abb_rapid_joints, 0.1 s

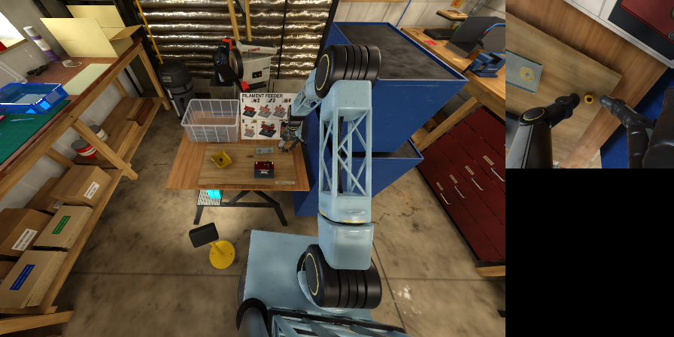R joints -5 49 1 95 -1 36 66, 770 64 40, 0 0 -100, 50 -86 0, 33, tips 0 -29 176, 30 124 157, 0 27 178, -30 124 157. Torso joints 479. Camera 12 211 870, 57 6 -82, 11 -99 0
MoveAbsJ [-4.6,49.2,0.8,94.5,-1.0,36.5,65.7], vmax, fine, tool0;
g_MoveTo 33.3;
Set_thumb [0.0,-29.4,175.7];
Set_index [30.3,124.4,157.1];
Set_middle [0.0,27.1,177.9];
Set_ring [-30.3,124.4,157.2];
Set_torso [479.4];

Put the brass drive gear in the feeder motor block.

MoveAbsJ [-4.6,49.4,0.7,94.6,-1.0,36.2,65.7], vmax, fine, tool0;
g_MoveTo 32.0;
Set_thumb [0.0,-28.4,175.7];
Set_index [30.3,124.0,157.6];
Set_middle [0.0,26.1,177.9];
Set_ring [-30.3,123.6,157.2];
